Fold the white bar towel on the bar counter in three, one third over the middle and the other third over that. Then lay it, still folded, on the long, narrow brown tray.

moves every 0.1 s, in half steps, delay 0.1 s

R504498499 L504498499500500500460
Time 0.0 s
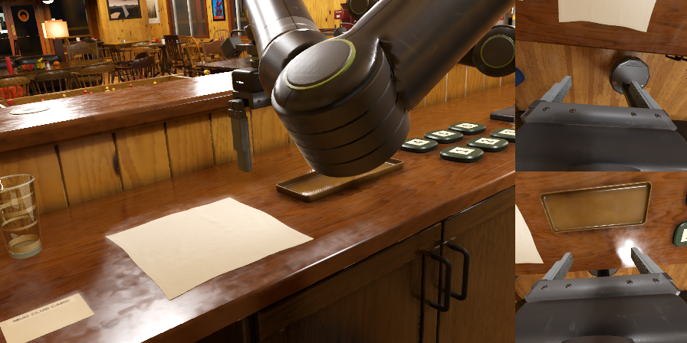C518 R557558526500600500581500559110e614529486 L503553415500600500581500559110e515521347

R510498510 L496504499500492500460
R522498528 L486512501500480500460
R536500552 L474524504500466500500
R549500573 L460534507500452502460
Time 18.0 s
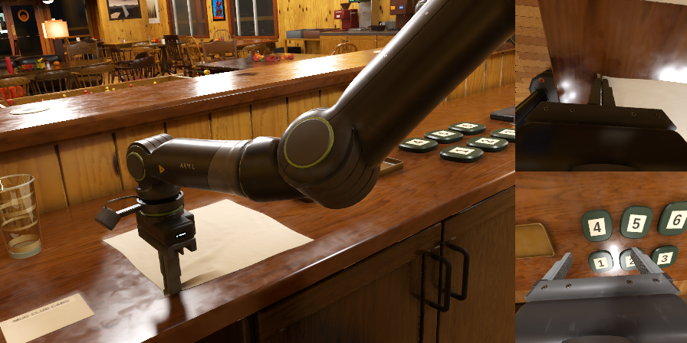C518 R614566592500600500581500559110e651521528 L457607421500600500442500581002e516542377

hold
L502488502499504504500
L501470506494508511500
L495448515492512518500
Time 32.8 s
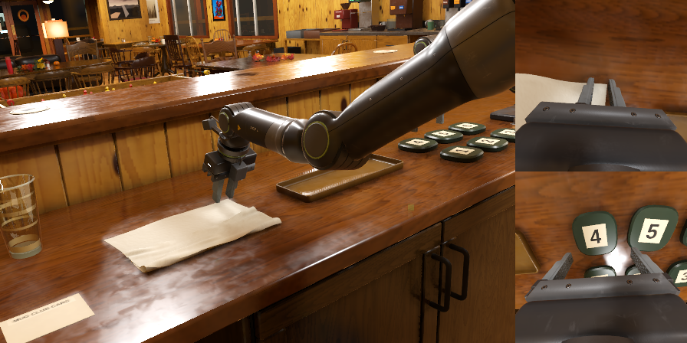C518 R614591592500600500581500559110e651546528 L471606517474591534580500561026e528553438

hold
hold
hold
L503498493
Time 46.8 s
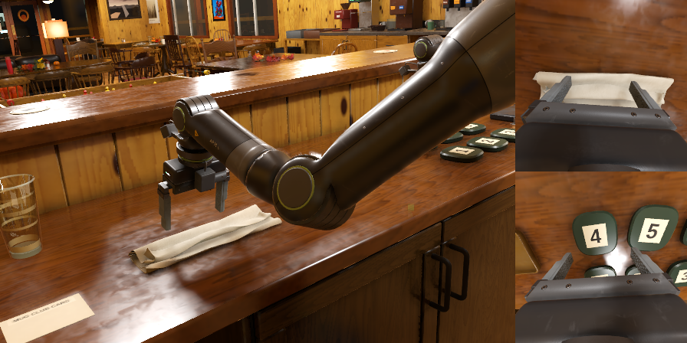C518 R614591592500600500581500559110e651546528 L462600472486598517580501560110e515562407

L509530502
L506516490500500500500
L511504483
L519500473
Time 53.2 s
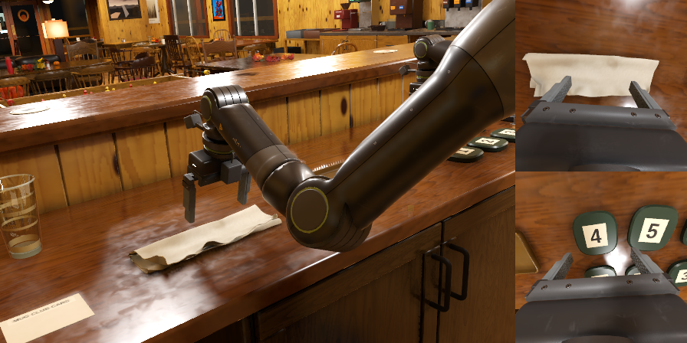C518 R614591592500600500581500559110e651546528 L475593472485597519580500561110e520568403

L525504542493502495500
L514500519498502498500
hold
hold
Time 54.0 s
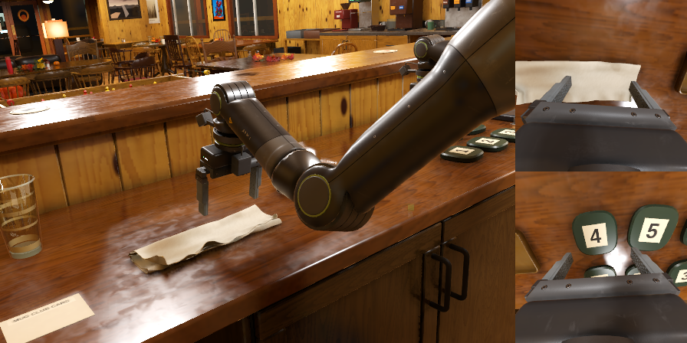C518 R614591592500600500581500559110e651546528 L478594478488598517581500559110e522567411

hold
hold
hold
L509500502500498500460
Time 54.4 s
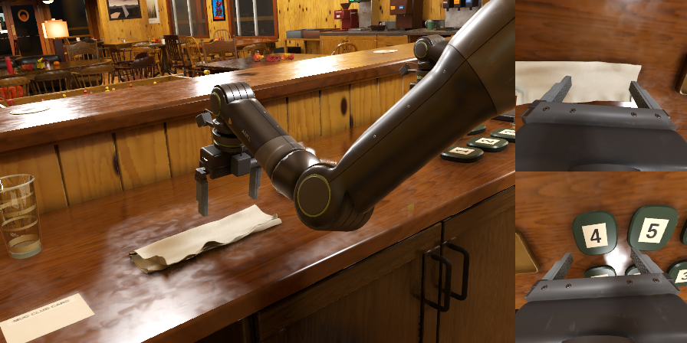C518 R614591592500600500581500559110e651546528 L478594478488598517580500559110e522567411

L516504507500498500460
L525506511500496500460
L532508514500494500500
L534510515500494500500
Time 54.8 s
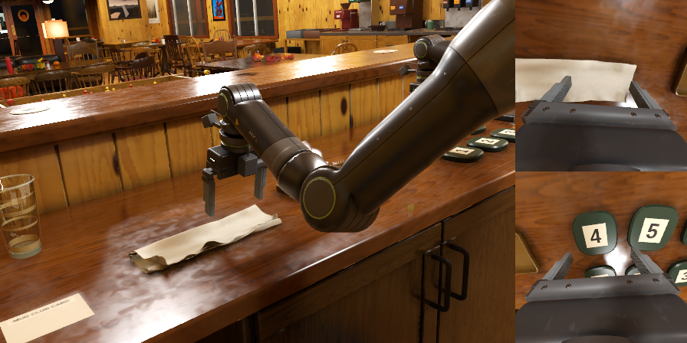C518 R614591592500600500581500559110e651546528 L482596480487598516579500562102e525569413

L534510515500494500460
L534512515500496500460
L530514514500496500462
L523520511
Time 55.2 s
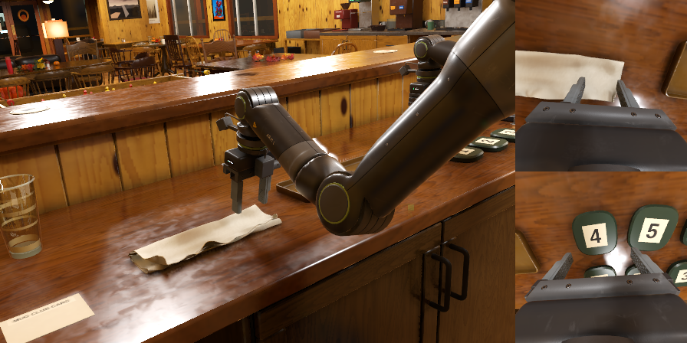C518 R614591592500600500581500559110e651546528 L489599484487598515576500565044e531572416

L516524507500498500500
L509526502
L506526501
L504520499
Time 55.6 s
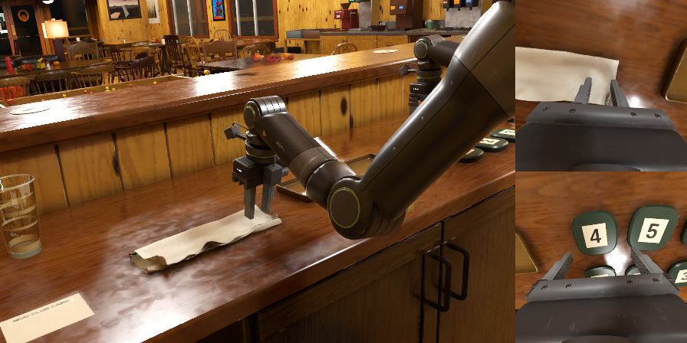C518 R614591592500600500581500559110e651546528 L492605485486598515576500565035e535574417

L502512498
L502506498
hold
L500506498
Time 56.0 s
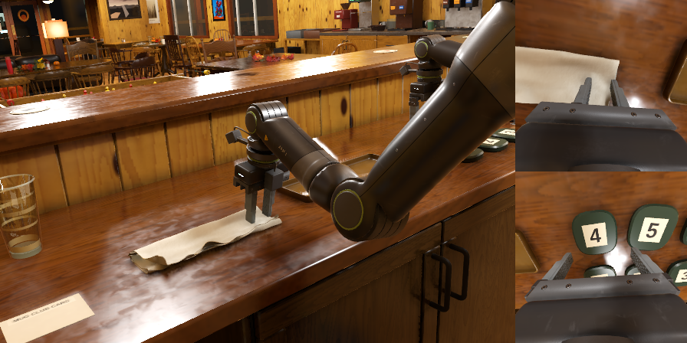C518 R614591592500600500581500559110e651546528 L492606486486598516576500565035e535575417

hold
L500506498500500500490
L499506496500500500490
L499506496500500500490
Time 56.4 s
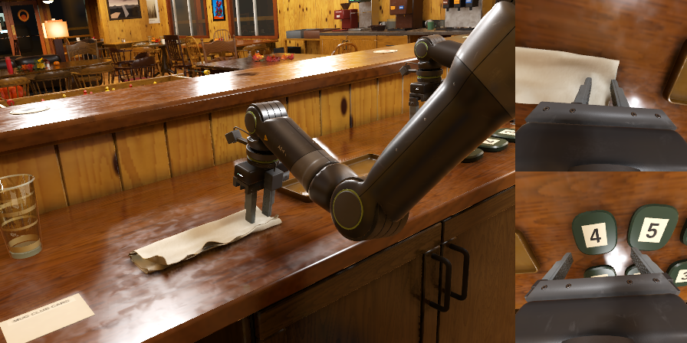C518 R614591592500600500581500559110e651545528 L492606486486598516576500565035e535575417

L497506495
L496506493500500500490
L496506493500500500490
L496506491498498500490
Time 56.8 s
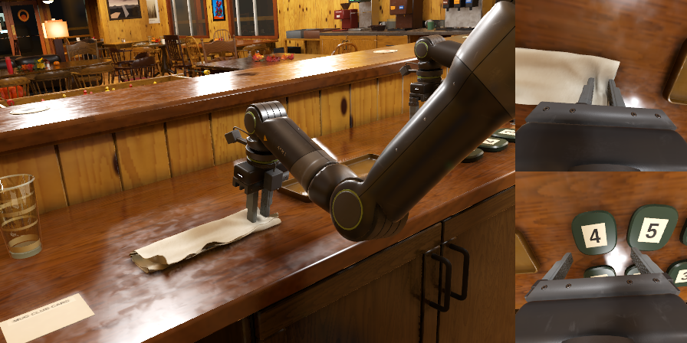C518 R614591592500600500581500559110e651545528 L492606486487598516576499565025e535575416

hold
L497506495498500500492
L497506495500500500492
L499506494
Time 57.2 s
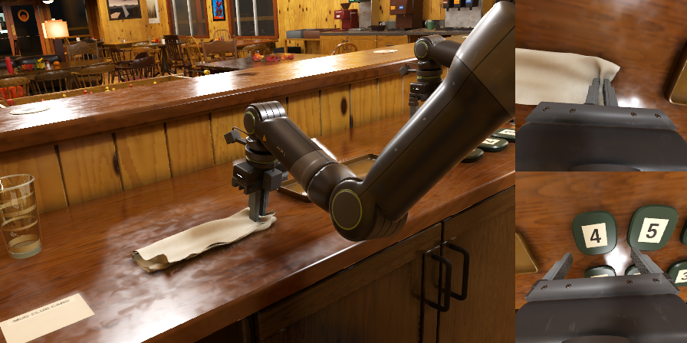C518 R614591592500600500581500559110e651545528 L491606485486598516576500566009e535575416

hold
hold
L504490499
L508470508
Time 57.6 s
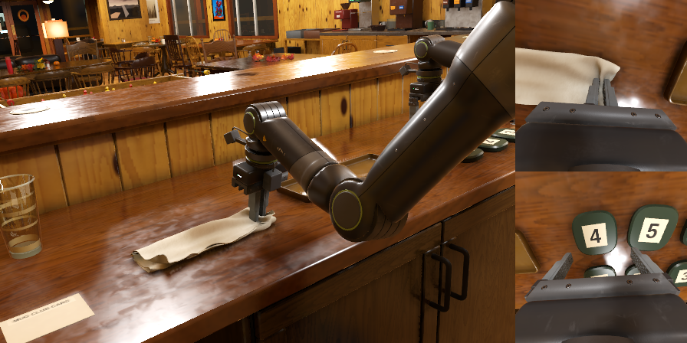C518 R614591592500600500581500559110e651546528 L491605485486598516575500566008e535575416

L519450529500500498500
L531440547502502498500
L539452565503502495500
L543470577505502495500
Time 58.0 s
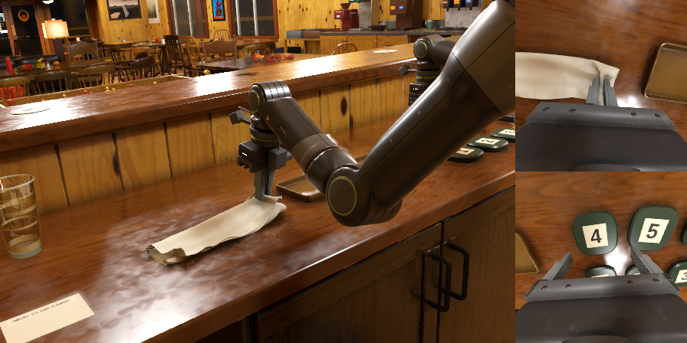C518 R614591592500600500581500559110e651546528 L497595495489598517576497565008e536570426

L546478582505502495500
L548482582507502492500
L558490579508502492500
L568498575508502490500
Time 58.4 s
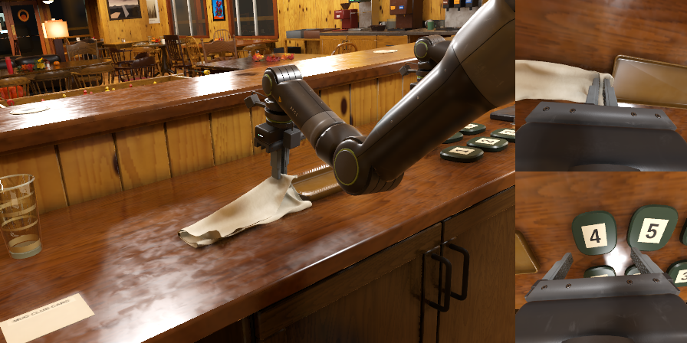C518 R614591592500600500581500559110e651546528 L508592514494598521577491564008e541563439

L571500575508502490500
L575502574510504490500
L580506569510504490500
L585508561510502488500
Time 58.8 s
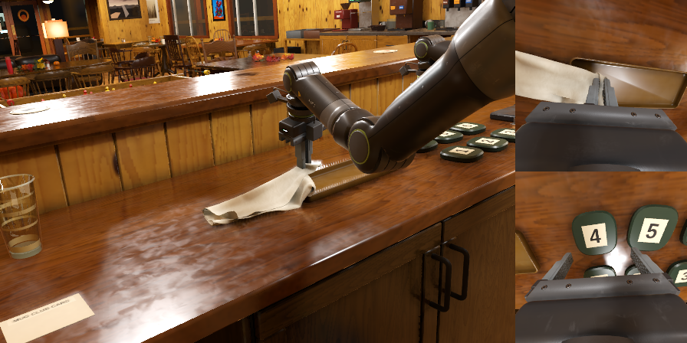C518 R614591592500600500581500559110e651546528 L525593531502596527577481561008e550558449

L588508557512502487500
L589508552512504487500
L591512550512504487500
L592516548512504487500
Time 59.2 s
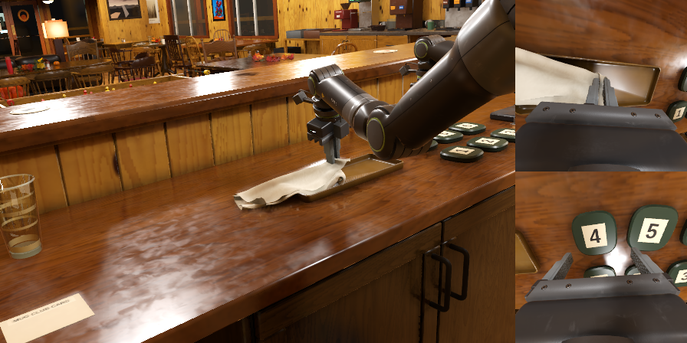C518 R614591592500600500581500559110e651546528 L545595544512593534576469558008e558555454

L591520542510504488500
L584520537510502490500
L570520532508502492500
L555518525505502495500
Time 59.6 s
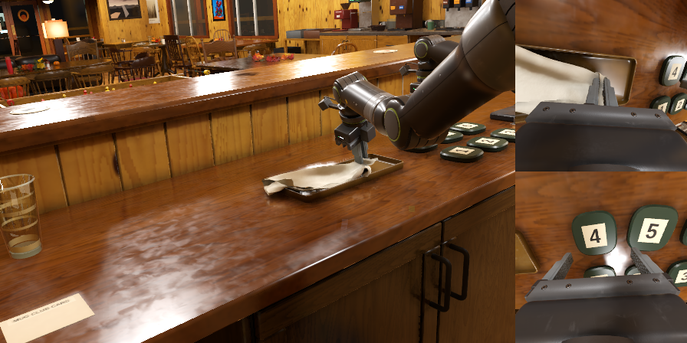C518 R614591592500600500581500559110e651546528 L563601553520590539574460554008e566551458

L536512517503500497500
L522508507502500498500
L510502500
hold
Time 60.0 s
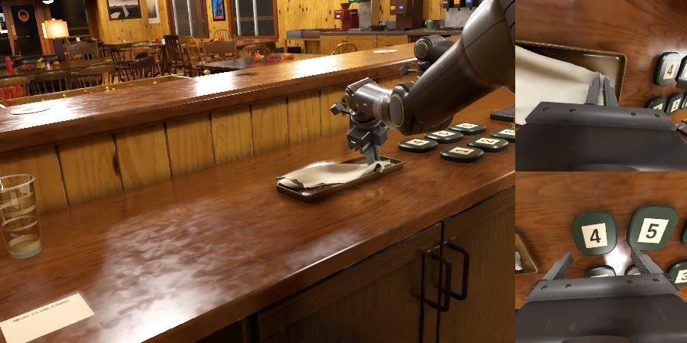C518 R614591592500600500581500559110e651546528 L569603557522589540574458553008e568547461

hold
hold
hold
L502496491
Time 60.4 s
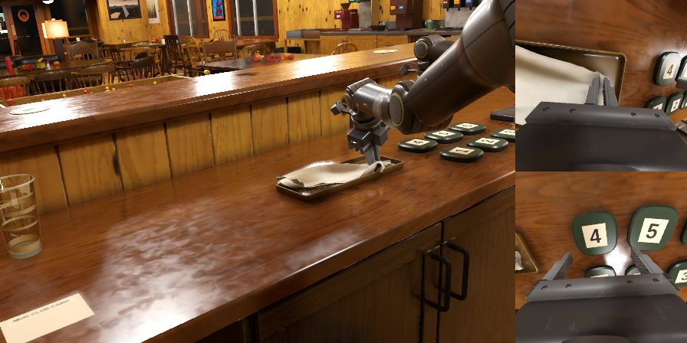C518 R614591592500600500581500559110e651546528 L569603557522589540574458553008e568547461

L502494489
hold
hold
L500498492
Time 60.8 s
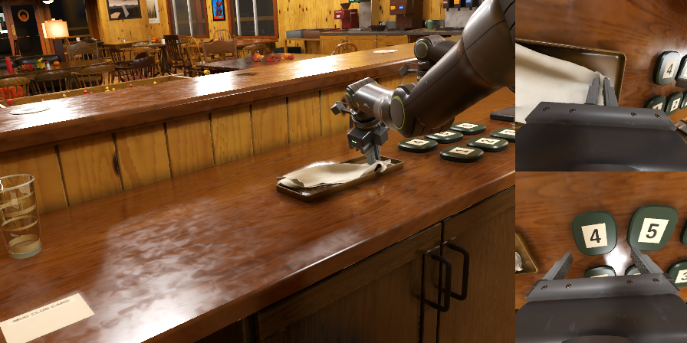C518 R614591592500600500581500559110e651546528 L569603556522589540574458553008e568548461

hold
L501494494
L499484494498500502500
L494472493497500507500
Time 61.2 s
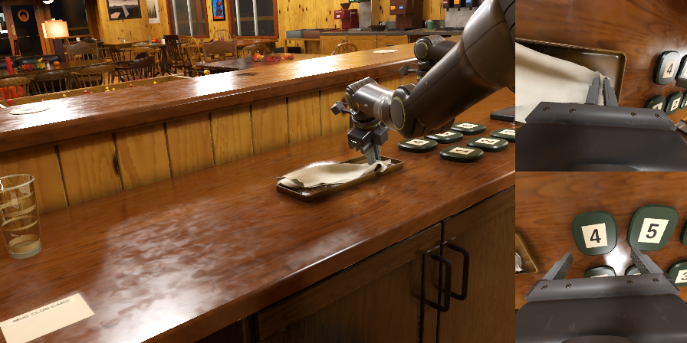C518 R614591592500600500581500559110e651546528 L568602556521589540574459553008e568548461

L490462494494500510500
L487454497492500512500
L482452502490500512500
L480458502490500512500
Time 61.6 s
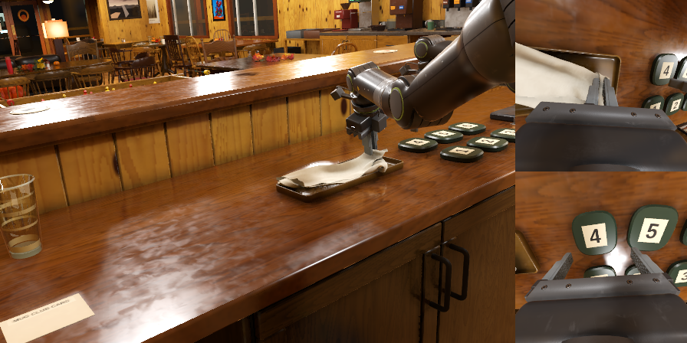C518 R614591592500600500581500559110e651546528 L566593557513593535577468555008e568542464

L482468500494500510500
L489478496495500505500
L494488493498500502500
L498494492
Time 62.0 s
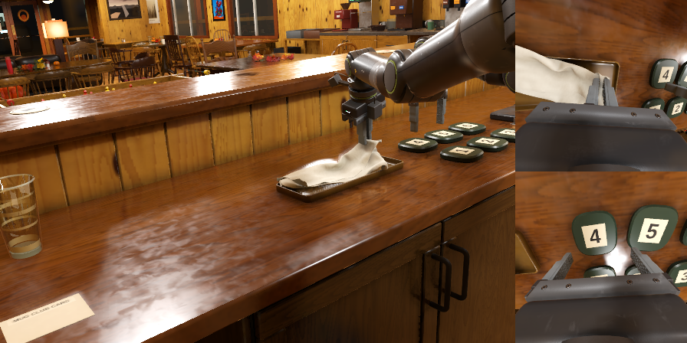C518 R614591592500600500581500559110e651546528 L563588558509595531578474556008e567534467

hold
hold
hold
hold
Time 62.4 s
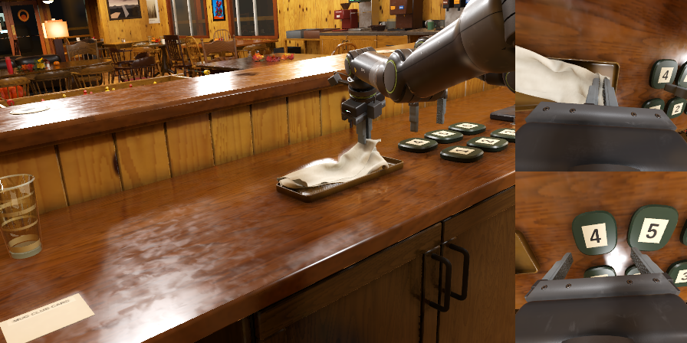C518 R614591592500600500581500559110e651546528 L563588558509595531578474556008e567534467

L502498489
hold
hold
hold
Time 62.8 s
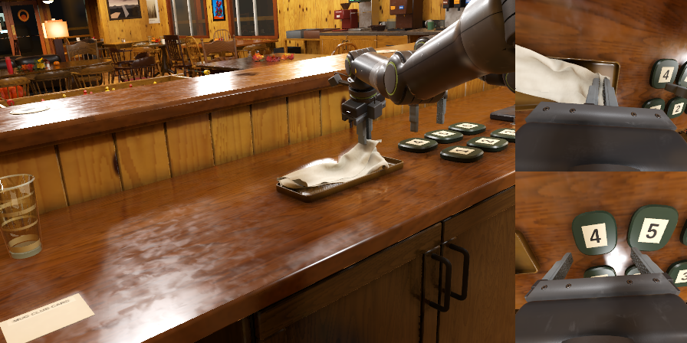C518 R614591592500600500581500559110e651546528 L563589558509595531578474556008e567535467

L500498498506500499500
L497500505511498495500
L494504511515496495500
L494506518521496493500
